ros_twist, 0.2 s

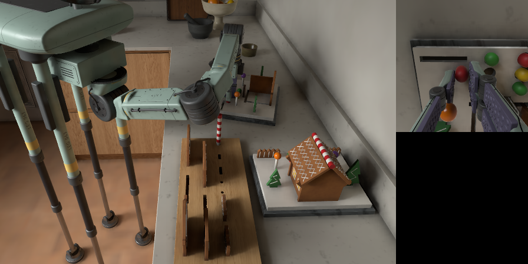R 502 358 62, 0 0 -100, -29 96 0, 18. Base. Camera 977 -648 682, -43 69 -59, 85 53 0

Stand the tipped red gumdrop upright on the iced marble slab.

twist: {linear: {x: 0.000, y: 0.000, z: 0.035}, angular: {x: 0.00, y: 0.00, z: 0.00}}
gripper: {position: 0.013}
cmd_vel: {linear: {x: 0.000, y: 0.000}, angular: {z: 0.00}}
